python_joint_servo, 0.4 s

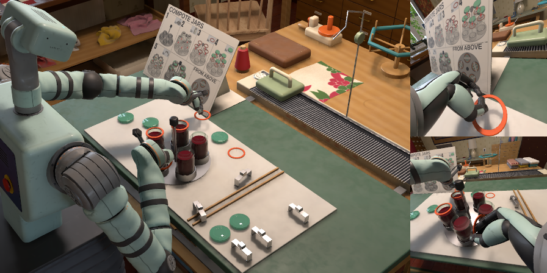R joints 20 20 -37 134 45 -99 121, 372 1 121, 0 74 -67, 95 -21 -24, 0, tips 13 33 104, 17 45 105, 4 47 106. L joints 66 27 -57 50 43 -73 131, 709 196 47, 35 -24 -91, -57 -82 -1, 0, tips 15 -30 91, 17 -43 92, 6 -37 56. Torso joints 259. Base. Camera -345 -1130 1195, 50 63 -60, 77 -63 -1
right.servo_j([0.345, 0.357, -0.649, 2.330, 0.787, -1.725, 2.107])
right.gripper.move(0.000)
right.move_thumb(0.013, 0.033, 0.104)
right.move_index(0.017, 0.045, 0.105)
right.move_middle(0.004, 0.047, 0.106)
left.servo_j([1.156, 0.470, -1.000, 0.880, 0.751, -1.268, 2.285])
left.gripper.move(0.000)
left.move_thumb(0.015, -0.030, 0.091)
left.move_index(0.017, -0.043, 0.092)
left.move_middle(0.006, -0.037, 0.056)
torso.move(0.259)
base.move(0.000, 0.000, 0.000)

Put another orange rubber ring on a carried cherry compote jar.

right.servo_j([0.623, 0.281, -0.582, 2.243, 1.344, -2.340, 2.374])
right.move_thumb(0.014, 0.044, 0.100)
right.move_index(0.018, 0.039, 0.103)
right.move_middle(0.003, 0.043, 0.104)
left.servo_j([1.156, 0.470, -1.000, 0.881, 0.751, -1.268, 2.285])
left.move_thumb(0.015, -0.033, 0.089)
left.move_index(0.017, -0.041, 0.090)
